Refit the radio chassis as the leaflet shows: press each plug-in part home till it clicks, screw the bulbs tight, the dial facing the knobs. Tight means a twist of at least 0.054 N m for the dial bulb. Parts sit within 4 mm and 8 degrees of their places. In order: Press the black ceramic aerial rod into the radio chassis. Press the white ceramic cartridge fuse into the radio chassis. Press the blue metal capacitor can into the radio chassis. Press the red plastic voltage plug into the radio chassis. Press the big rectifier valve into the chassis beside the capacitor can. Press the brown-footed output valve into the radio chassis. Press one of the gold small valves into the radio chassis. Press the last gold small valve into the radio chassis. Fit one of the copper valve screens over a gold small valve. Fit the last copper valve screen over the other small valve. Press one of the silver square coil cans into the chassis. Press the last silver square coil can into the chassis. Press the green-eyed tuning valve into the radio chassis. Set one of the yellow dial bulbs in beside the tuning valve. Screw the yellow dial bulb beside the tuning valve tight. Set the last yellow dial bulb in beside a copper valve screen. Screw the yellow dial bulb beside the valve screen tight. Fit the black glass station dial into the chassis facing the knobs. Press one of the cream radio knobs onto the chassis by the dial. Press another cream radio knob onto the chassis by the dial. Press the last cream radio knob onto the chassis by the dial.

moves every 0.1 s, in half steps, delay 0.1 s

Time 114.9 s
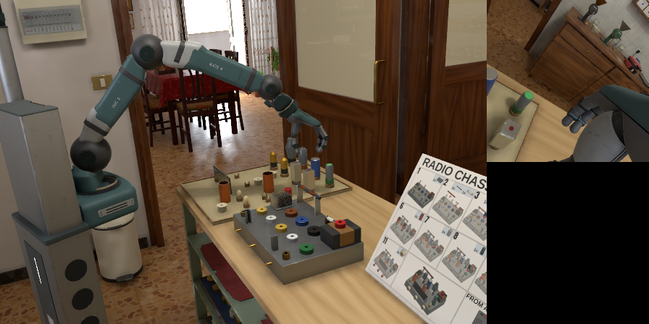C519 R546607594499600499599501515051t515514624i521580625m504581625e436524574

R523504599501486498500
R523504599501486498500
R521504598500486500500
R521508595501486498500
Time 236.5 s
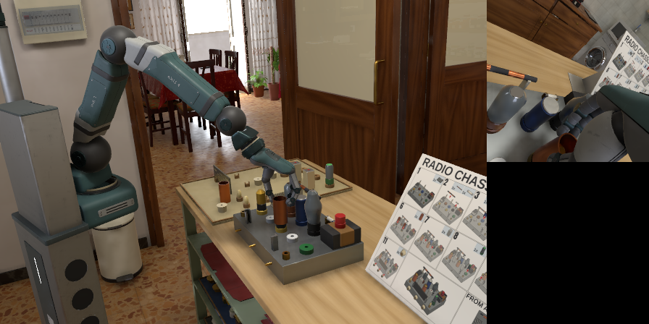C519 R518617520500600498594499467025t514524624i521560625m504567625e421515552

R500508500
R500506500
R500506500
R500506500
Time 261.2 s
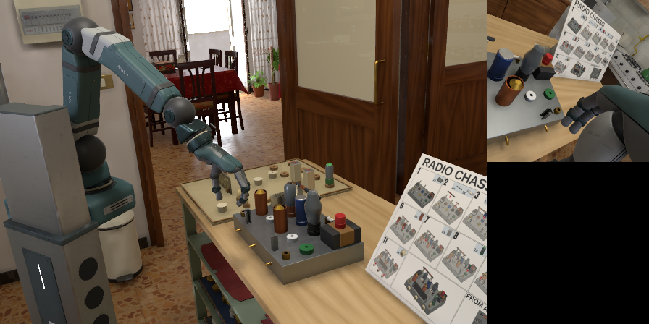C519 R488606509500600500587499451050t515514625i521579626m504579625e396507557

R501500502 B495500576
B495500579
B495500581
B494500583
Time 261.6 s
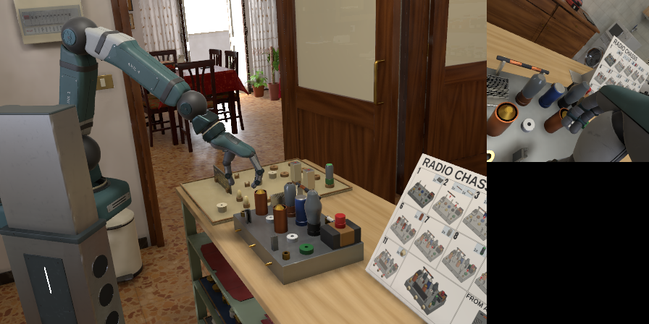C519 R495606536501600500596499472050t515514625i521579626m504579625e394507561

B494500583
B495500583
B495500581
B495500579
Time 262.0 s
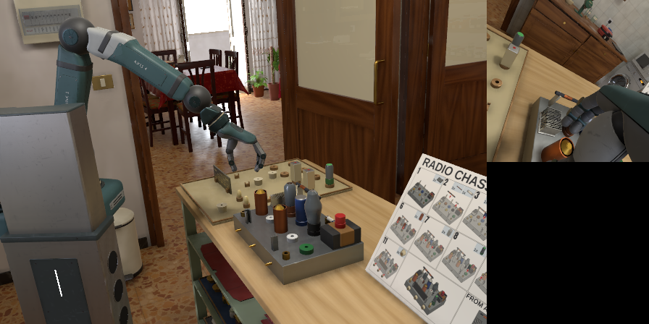C519 R495607565501600500600499497050t515514625i521579626m504579625e391507564

B495500576
B495500572
B495500567
B496500562
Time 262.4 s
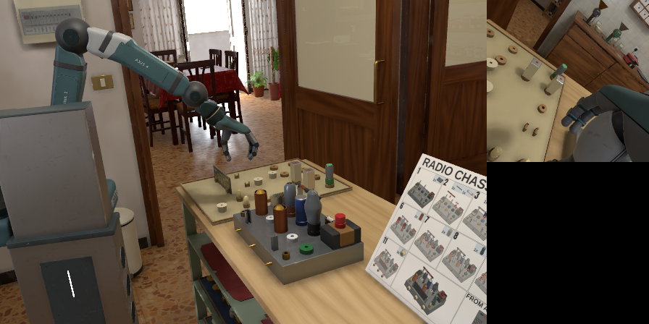C519 R489606589501600500598499518050t515514625i521579626m504579625e387507566

R500500500 B496500555
B496500547
B497500540
R500500500 B498500533
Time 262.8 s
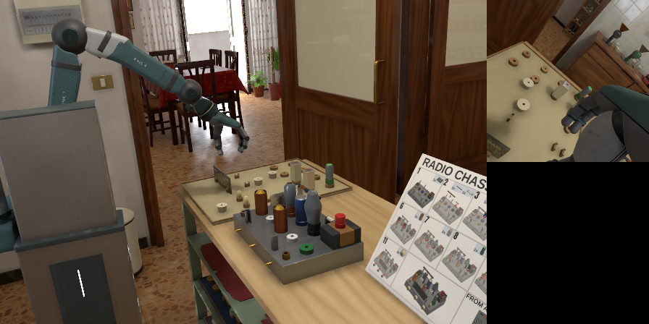C519 R482606605501600500594499533050t515514625i521579626m504579625e385507567

B498500524
R500500500 B499500515
R501500496 B499500507
R500500500 B493500502
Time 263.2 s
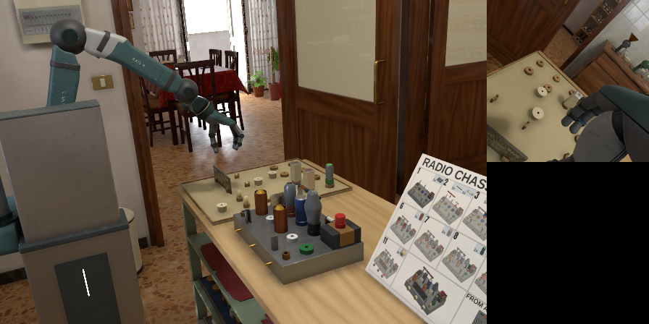C519 R479607610501600500593499538050t515514625i521579626m504579625e384507568

B480500499
B470500500
B469500501
B481500501
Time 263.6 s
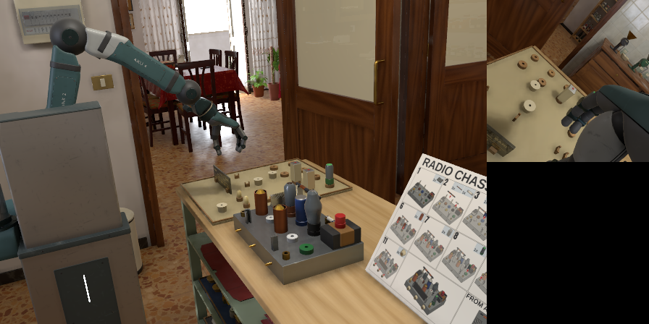C519 R483606599501600500593499537050t515514625i521579626m504579625e388507558

hold
hold
R500500500
hold
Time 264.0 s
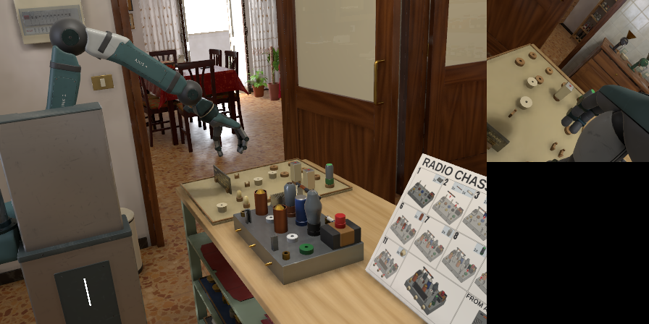C519 R483607599501600500593499538050t515514625i521579626m504579625e388508556

hold
hold
R513502507
R530504513
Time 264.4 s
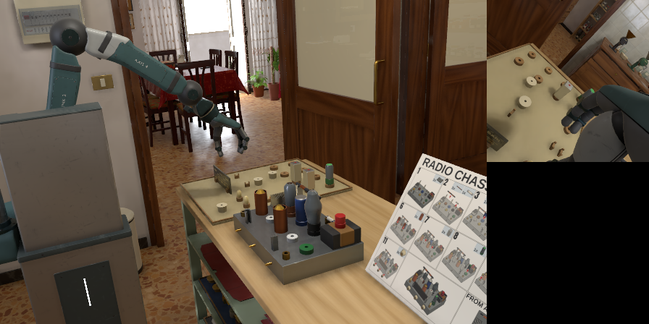C519 R484607599501600500593499538050t515514625i521579626m504579625e389508557

R548506524
R561504529
R574506536500498500500
R584508543
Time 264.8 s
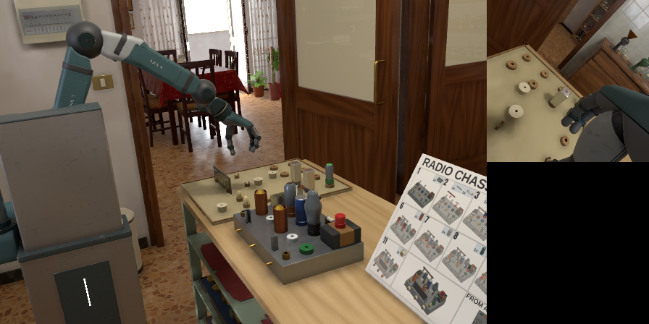C519 R497608605500600500592500538050t515514625i521579626m504579625e401512562

R592510547
R592510547
R592508547500498498500
R592510545
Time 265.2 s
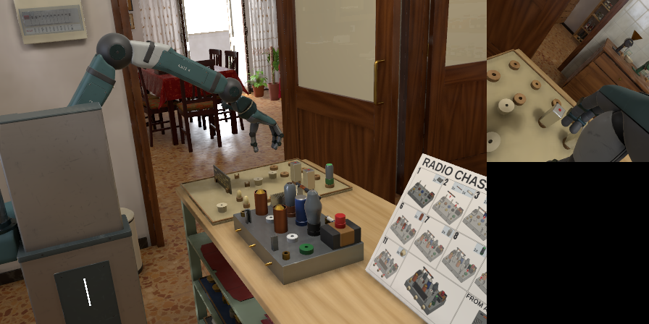C519 R517610615499600500592501539050t515514625i521579626m504579625e417523569

R592512545
R586516543
R566532534
R542548520500500498500
